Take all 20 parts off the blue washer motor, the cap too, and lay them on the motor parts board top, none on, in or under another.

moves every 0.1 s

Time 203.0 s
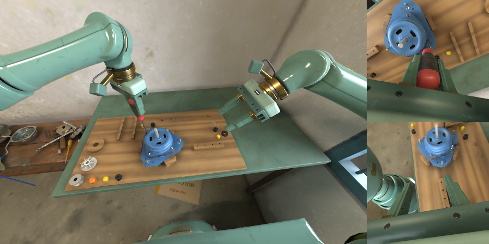C549 R530573315430571492489500599058e625551276 L461577328501600500413500550029e400536290

L500501499500443500500
L500501499499444500500
L500501499499443500500
L501501499499444500500
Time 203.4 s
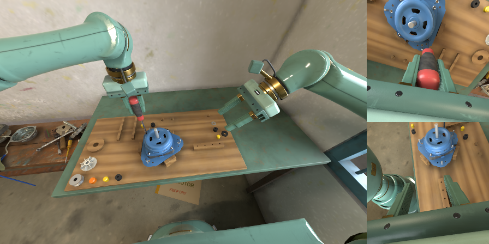C549 R530573315430571492489500599058e625551276 L460577328500600501402500479029e399527289

L501501499500444499500
L501501499500443499500
L501501499500444499500
L501501500500444499500
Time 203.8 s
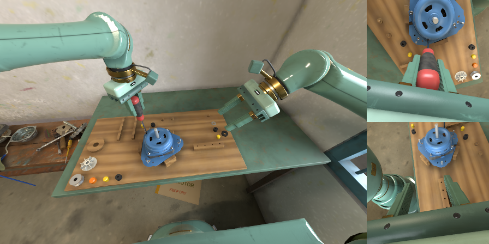C549 R530573315430571492489500599058e625551276 L460577328499600501450500413029e400519287

L502501500500444499500
L502501500500444499500
L501500500500444499500
L501500500501444499500
